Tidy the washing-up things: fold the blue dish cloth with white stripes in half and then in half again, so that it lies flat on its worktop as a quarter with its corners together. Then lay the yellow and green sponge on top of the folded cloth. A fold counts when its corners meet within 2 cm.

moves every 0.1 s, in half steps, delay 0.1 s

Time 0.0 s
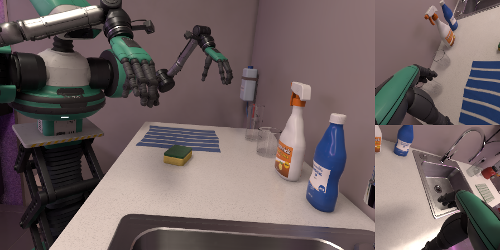C515 R471527396500600500570499429096t515488623i521606624m504606625r487607622l472604602e384509375 L526522517500600500429500571096t515512623i521394624m504394625r487393622l472396602e468531578

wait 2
Li501500500r500511501l500502501
Li502500500m501500500r500542494l502524507
Lm502500500r502564467l506554496
Li502500500r503551448l507561468
Lr502524456l504538454
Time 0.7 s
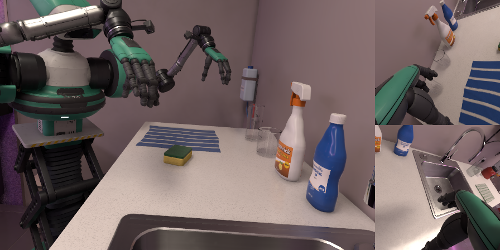C515 R471527396500600500570499429096t515488623i521606624m504606625r487607622l472604602e384509375 L526522517500600500429500571096t515512623i523394624m505394625r488449603l476437606e468531578

Lr501504479l502512463
Ll500500483
Lr500499495l501500494
hold
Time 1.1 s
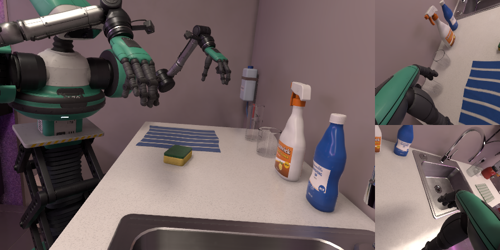C515 R471527396500600500570499429096t515488623i521606624m504606625r487607622l472604602e384509375 L526522517500600500429500571096t515512623i524395624m506394625r490461570l479461561e468531578

Ri501500500r500489501l500498501 Lr500500498
Ri502500500m501500500r500458494l502476507 Lr500500499
Rm502500500r502437467l506446496
Rm502500500r503449447l507439468
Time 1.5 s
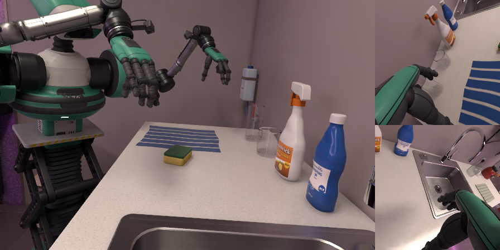C515 R471527396500600500570499429096t515488623i522605624m504606625r487578620l473590608e384509375 L526522517500600500429500571096t515512623i524395624m506394625r490460567l479461559e468531578

Ri501500500r502476456l505461455
Rr501496479l501489465
Rl500501483
Ri500498501r500501495
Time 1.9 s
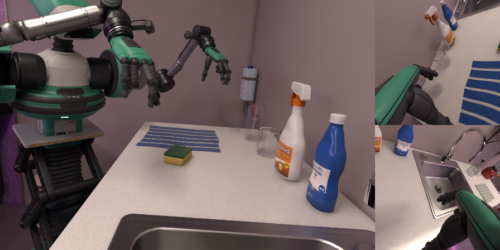C515 R471527396500600500570499429096t515488623i524605624m506606625r490539570l478539564e384509375 L526522517500600500429500571096t515512623i524395624m506394625r490460566l479461559e468531578

R508510514500496500500t500505501i500492501m500495500l501500497
R520528538500488500500
R535546561500480500500t500504501m500495500
R543554578500474500500t500505501i500499500m500495500
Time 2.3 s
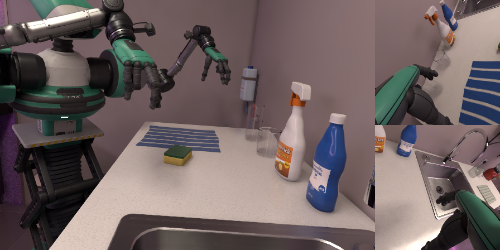C515 R473529399500600500573499431094t515492624i524598626m506603625r490540566l479539560e385510376 L526522517500600500429500571096t515512623i524395624m506394625r490460566l479461559e468531578

R547560585500472500500t500502501m500499500
R547562585500472500500t500513502i500494501m500495500r500500499l500500499
R547564585502472499500t500502500i500499500m500498500r500499500 L498498501
R549562584502472499500t500508501i500496500m500494500r500500499
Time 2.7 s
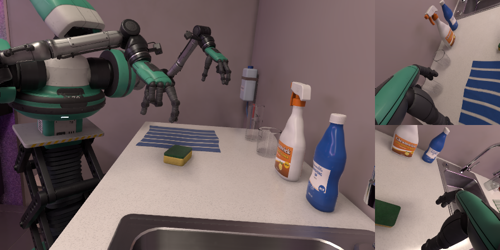C515 R484543417500600499586500448081t515500626i524594626m506598625r490540566l479539559e396516382 L526523517500600500429500571096t515512623i524395624m506394625r490460566l479461559e468531578

R547560583502474499500t501521500i499489501m500488500r500500497l500500498
R543556578499476498500t500501500i500499500m500498500r500501500l500500501
R536546565499478498500t500491498i500506499m500504500r500500501l500500501
R527536549499484498500r500500502e524524527
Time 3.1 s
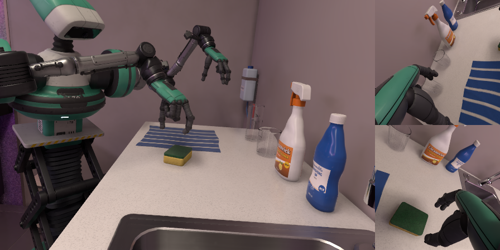C515 R493555434499600499593500464066t515509626i523589626m506591625r490540565l479539559e405520390 L526522517500600500429500571096t515512623i524395624m506394625r490460566l479461559e468531578

R516520529501490498500
R507508513
hold
R499500498
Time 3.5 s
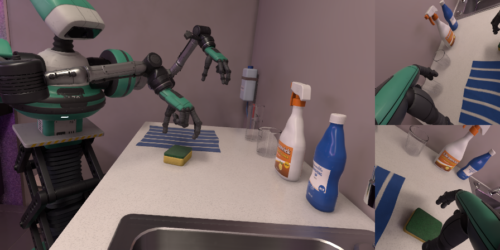C515 R497558439500600500596500470084t515497624i523597625m506596625r490540566l478539560e407523392 L526522517500600500429500571096t515512623i524395624m506394625r490460566l479461559e468531578

hold
hold
R500520500
R499542498
R499558498
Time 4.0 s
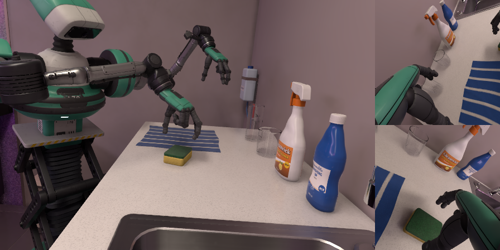C515 R497561439500600500596500470085t515497624i523597625m506596625r490540566l478539560e406524392 L526522517500600500429500571096t515512623i524395624m506394625r490460566l479461559e468531578

R501558498
R500552500
R500540500
R500530500
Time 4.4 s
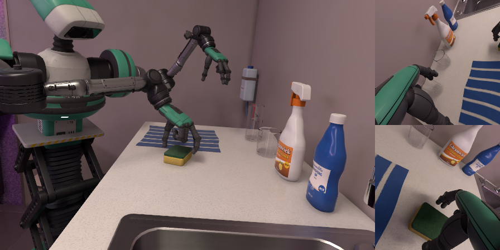C515 R497572439500600500596500470085t515497624i523597625m506596625r490540566l478539560e406529392 L526522517500600500429500571096t515512623i524395624m506394625r490460566l479461559e468531578

R500522500
hold
hold
hold
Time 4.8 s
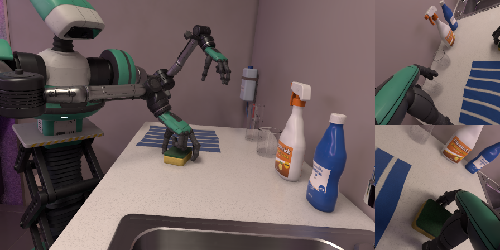C515 R497576439500600500596500470085t515497624i523597625m506596625r490540566l478539560e406530392 L526522517500600500429500571096t515512623i524395624m506394625r490460566l479461559e468531578

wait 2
Rt500506500i500494500m500495500
Rt500511500i500488500m500489500
Rt500512500i500487500m500488500
Rt500511500i500488500m500488500
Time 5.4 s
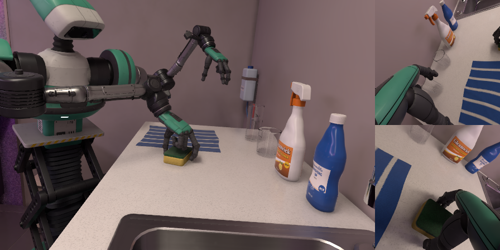C515 R497576439500600500596500470069t515505624i523588625m506589625r490540566l478539560e406530392 L526522517500600500429500571096t515512623i524395624m506394625r490460566l479461559e468531578

Rt500503500i500498500m500499500
Rt500509500i500496500m500497499r500500498l501500498
Rt500515499i500493500m500494499r500500497
Rt501516499l501500497
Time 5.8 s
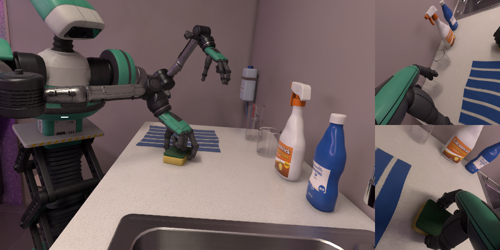C515 R497576439500600500596500470055t515513625i523582625m506583625r490540564l479539558e406530392 L526522517500600500429500571096t515512623i524395624m506394625r490460566l479461559e468531578

R498492501t501514498i500492499m500492499r500500497
R500476500t501513498i499491499m500492499r500500497l501500497
R500460500t500509499i500493499
R500448500t500505500m500495500r500500497l500500498
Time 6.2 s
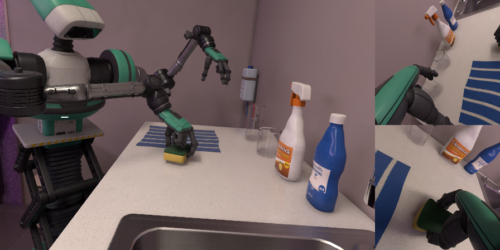C515 R497572439501600500595499470043t515519624i523577625m506577625r490540561l479539555e406528392 L526522517500600500429500571096t515512623i524395624m506394625r490460566l479461559e468531578

R498444501t500504500i500496500l500500498
R500446500t500503500i500497500m500498500r500501498l500501498
R500460500t500503499r500502500l500501500
R500480500t500503500
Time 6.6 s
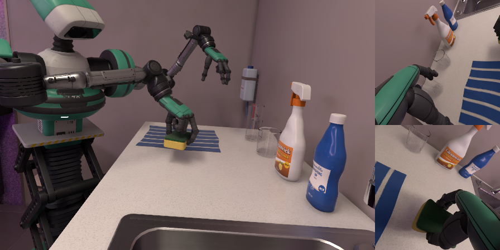C515 R497561439501600500596499470046t515516624i524576625m506577625r490541559l479540553e406523392 L526522517500600500429500571096t515512623i524395624m506394625r490460566l479461559e468531578

Rt500503500i500498500r499500502l500500502
Rm500498500r500500503l500499503
Rr500499503
R499500488500508500500t500504500r500500503 Lt500495501i500509501m500506500
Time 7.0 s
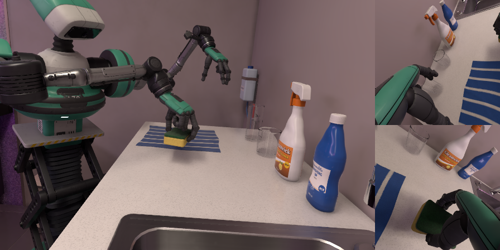C515 R497561439500600500596500470049t515514625i524577625m506577626r490541562l478539556e406523392 L526522517500600500429500571096t515512623i524395624m506394625r490460566l479461559e468531578

R500500467500520500500l501500501e497504497 Lt500489501i500514501m500511500
R500500444500532500500l501500501e494504491 L493508489500506500500t500489501i500514500m500512500
R499500426501544502500r500500501e494500491 L480524470500516500500t500488500i500511500m500512500
R498500416498550501500l500500501 L469540452500524500500t500488500i500512500m500512500
